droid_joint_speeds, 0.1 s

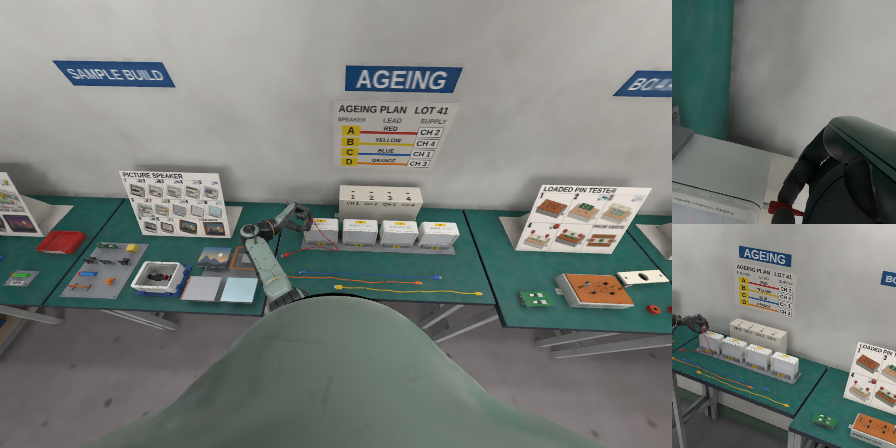R joints -33 25 60 -79 -84 25, 663 84 915, 2 -93 -37, 99 -4 16, 0, tips 22 42 129, 25 64 132, 9 54 77, -13 51 68. Torso joints 706. Base. Camera 102 -1 1676, 58 -1 -81, -2 -100 0

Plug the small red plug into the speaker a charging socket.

[0.00, 0.00, -0.01, 0.00, 0.00, 0.01, 1.00, 0.000, 0.000, 0.000, 0.000, 0.000, 0.000, 0.000, 0.000, 0.000, 0.000, 0.000, 0.000, 0.000, 0.000, 0.000, 0.00]
